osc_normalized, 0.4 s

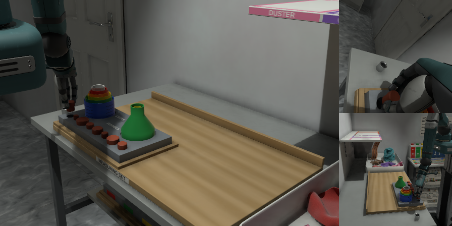R 390 412 97, 2 3 -100, 65 76 4, 21, tips 15 29 124, 21 63 125, 4 66 125. Base. Camera -62 -587 477, 61 71 -37, 76 -65 1

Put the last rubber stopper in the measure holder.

[0.001, 0.001, -0.078, 0.000, 0.000, 0.000, 0.87, 0.000, 0.000, 0.000, 0.000, 0.000, 0.000, 0.000, 0.000, 0.000, 0.000, 0.000, 0.000]
